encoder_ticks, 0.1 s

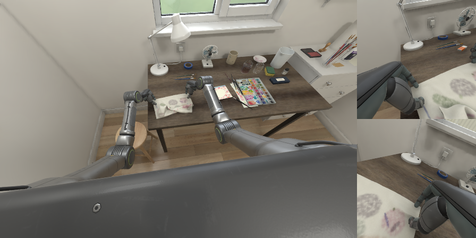R joints 33 6 71 18 -65 3, 766 -168 18, -3 21 -98, 99 13 0, 16, tips 18 31 148, 18 79 149, 7 52 88, -12 48 79, -25 46 71. L joints 26 -2 79 13 -63 19, 733 94 18, 3 -41 -91, -100 -7 0, 15, tips 19 -33 148, 18 -81 150, 7 -51 88, -12 -48 79, -26 -46 71. Torso joints 765. Camera 122 -9 728, 51 -7 -85, -13 -99 0
2420,2115,2853,2254,1313,2084,16,18,31,148,18,79,149,7,52,88,-12,48,79,-25,46,71,2349,2030,2947,2192,1334,2264,15,19,-33,148,18,-81,150,7,-51,88,-12,-48,79,-26,-46,71,765

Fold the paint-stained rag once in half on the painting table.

2420,2115,2848,2255,1316,2083,10,18,35,148,18,75,149,7,52,88,-12,48,78,-25,46,71,2349,2030,2942,2192,1334,2264,8,18,-37,148,18,-74,150,7,-52,87,-12,-48,78,-25,-46,71,764
